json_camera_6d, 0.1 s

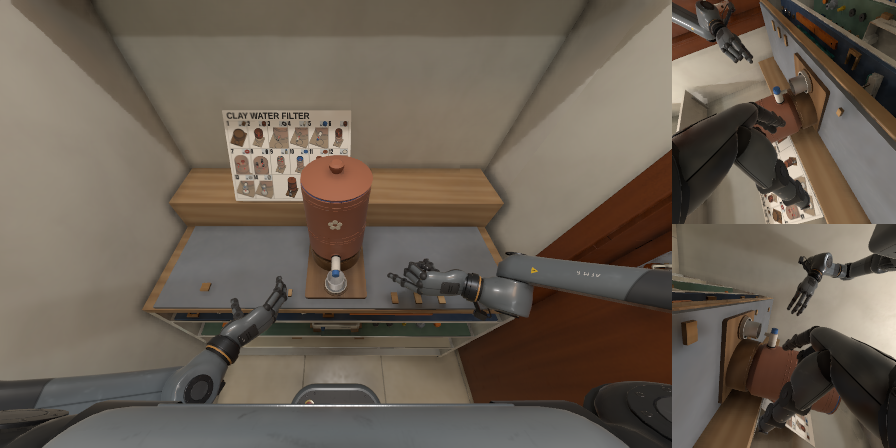R 205 120 619, -38 -38 84, -92 18 -34, 71, tips 16 -13 122, 29 106 123, 6 44 75, -13 40 67. L -199 185 576, -27 -47 84, -96 22 -18, 96, tips 17 13 122, 29 -105 124, 6 -107 125, -18 -107 121. Base. Head 0 50. Camera 725, 0 -64 -77
{"right": {"position": [0.205, 0.120, 0.619], "rotation": [0.023, 0.908, 0.418, -0.924, 0.179, -0.337], "gripper": 0.071, "thumb": [0.016, -0.013, 0.122], "index": [0.029, 0.106, 0.123], "middle": [0.006, 0.044, 0.075], "ring": [-0.013, 0.040, 0.067]}, "left": {"position": [-0.199, 0.185, 0.576], "rotation": [0.100, 0.854, 0.511, -0.958, 0.222, -0.183], "gripper": 0.096, "thumb": [0.017, 0.013, 0.122], "index": [0.029, -0.105, 0.124], "middle": [0.006, -0.107, 0.125], "ring": [-0.018, -0.107, 0.121]}, "base": [0.000, 0.000, 0.000], "head": [0.000, 0.873]}

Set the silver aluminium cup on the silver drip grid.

{"done": true}
